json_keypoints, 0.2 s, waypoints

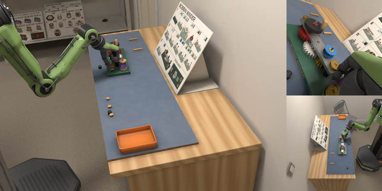R 520 -123 62, 0 -2 -100, 99 16 0, 6, tips 8 32 124, 22 61 125, 6 45 70, -10 41 62. Base. Camera -99 -1353 780, 45 70 -55, 82 -57 -6
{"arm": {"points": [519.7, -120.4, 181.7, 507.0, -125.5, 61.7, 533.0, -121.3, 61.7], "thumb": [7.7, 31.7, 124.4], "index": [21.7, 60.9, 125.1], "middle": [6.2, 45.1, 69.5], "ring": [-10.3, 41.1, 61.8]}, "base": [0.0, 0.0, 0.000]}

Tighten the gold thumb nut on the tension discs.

{"arm": {"points": [519.3, -120.9, 182.2, 509.6, -125.5, 62.3, 529.6, -122.3, 62.2], "thumb": [19.7, 47.7, 119.4], "index": [17.7, 46.9, 120.1], "middle": [6.3, 45.1, 69.7], "ring": [-10.3, 41.1, 62.6]}}
